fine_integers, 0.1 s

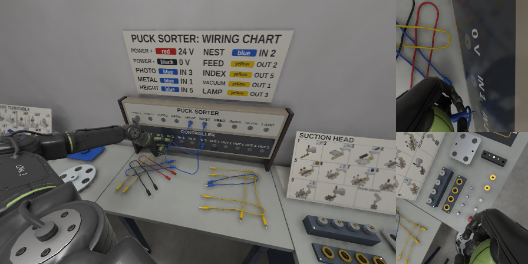R 351 -297 330, -4 87 -49, 37 -44 -82, 14, tips 17 27 106, 17 67 108, 7 43 74, -10 40 66, -21 40 59. L 464 496 131, 83 -50 -26, 10 -33 94, 1, tips 16 -34 106, 20 -55 109, 6 -46 63, -10 -44 55, -22 -42 51. Base. Head 36 35. Camera 92 52 605, 66 48 -57, 59 -81 0
35051,-29656,33009,-20447,-4180,-1893,1363,1711,2651,10630,1732,6712,10787,660,4316,7373,-993,3996,6570,-2115,3952,5899,46371,49586,13116,17771,7517,8651,102,1613,-3442,10648,1961,-5522,10898,642,-4565,6275,-1037,-4361,5509,-2245,-4193,5068,0,0,0,6290,6097

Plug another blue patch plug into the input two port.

35043,-29660,33010,-20444,-4177,-1892,1381,1707,2580,10587,1730,6725,10794,661,4355,7308,-1000,4039,6550,-2088,3955,5907,46061,49477,13158,17793,7438,8589,0,1823,-4370,10223,2059,-4598,10354,644,-4564,6285,-1011,-4349,5561,-2201,-4188,5100,4,-3,4,6282,6099
